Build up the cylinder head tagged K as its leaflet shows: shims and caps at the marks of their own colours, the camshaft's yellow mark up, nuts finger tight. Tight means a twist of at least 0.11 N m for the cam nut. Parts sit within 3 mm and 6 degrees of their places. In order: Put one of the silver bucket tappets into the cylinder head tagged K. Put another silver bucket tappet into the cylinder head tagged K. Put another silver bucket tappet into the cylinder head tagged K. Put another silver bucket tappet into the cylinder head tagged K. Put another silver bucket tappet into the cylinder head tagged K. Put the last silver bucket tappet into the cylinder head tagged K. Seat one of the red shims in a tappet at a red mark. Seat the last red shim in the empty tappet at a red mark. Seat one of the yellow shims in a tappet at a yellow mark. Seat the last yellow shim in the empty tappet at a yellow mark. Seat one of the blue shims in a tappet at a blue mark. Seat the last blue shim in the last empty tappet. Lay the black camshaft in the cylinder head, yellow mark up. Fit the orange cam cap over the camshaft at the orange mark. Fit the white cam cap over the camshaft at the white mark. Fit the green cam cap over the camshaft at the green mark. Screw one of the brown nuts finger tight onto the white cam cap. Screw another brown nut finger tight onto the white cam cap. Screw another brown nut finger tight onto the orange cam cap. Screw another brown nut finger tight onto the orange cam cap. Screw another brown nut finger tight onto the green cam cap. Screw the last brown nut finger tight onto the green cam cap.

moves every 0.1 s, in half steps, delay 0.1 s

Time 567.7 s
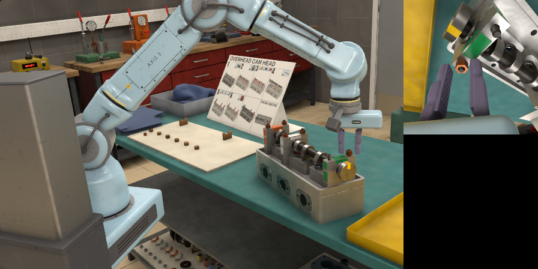C518 R572591477500600500401500514023e499504483

R500500490500396500500
R504500493500410500500
R505502494500424500500
R505502494500438500500
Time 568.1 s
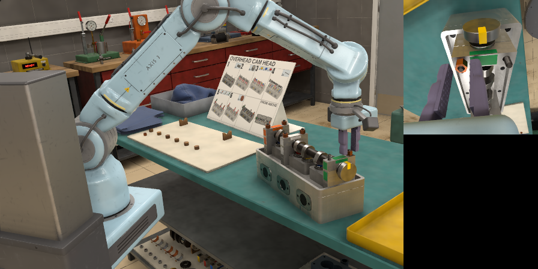C518 R572591475500600500414500449023e499504477

R505502497500450500500
R504500498500464500500
R503502503500476500500
R503502503500486500500
